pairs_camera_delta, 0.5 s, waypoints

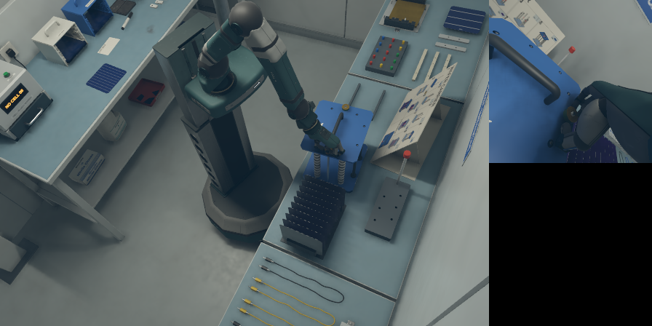R 312 -37 1524, 13 56 82, 84 38 -39, 20, tips 17 22 106, 17 71 107, 6 43 74. Base. Camera 1564, -16 -51 -85

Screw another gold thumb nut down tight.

position x=+0 y=+2 z=-2 rotation rx=-11.3 ry=-9.7 rz=-8.2 grip=-1 thumb thumb_x=+0 thumb_y=+1 thumb_z=+0 index index_x=+0 index_y=+1 index_z=+0 middle middle_x=+0 middle_y=+0 middle_z=+0 | base forward=+0 left=+0 turn_left=+0.0
